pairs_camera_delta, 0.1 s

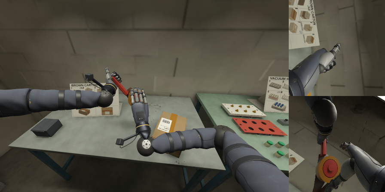R -48 38 530, -14 -32 94, -12 -93 -33, 96, tips 15 -31 111, 21 124 112, 4 125 113, -12 125 109, -29 120 89. L -139 -147 570, 56 -72 40, 65 9 -75, 0, tips 65 -95 80, 22 -42 65, 5 -39 66, -11 -38 65, -28 -41 69. Base. Head -3 34. Camera 1436, 0 -83 -56

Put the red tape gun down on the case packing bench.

R: position x=+0 y=+0 z=-1 thumb thumb_x=+0 thumb_y=+0 thumb_z=+0 index index_x=+0 index_y=+0 index_z=-1 ring ring_x=+0 ring_y=+0 ring_z=+0 little little_x=+0 little_y=+1 little_z=-1 | L: position x=+0 y=-1 z=-2 rotation rx=-0.4 ry=+0.3 rz=-0.5 thumb thumb_x=-1 thumb_y=+0 thumb_z=+0 index index_x=+0 index_y=-1 index_z=-3 middle middle_x=+0 middle_y=-1 middle_z=-3 ring ring_x=+0 ring_y=-1 ring_z=-3 little little_x=+0 little_y=+0 little_z=-1
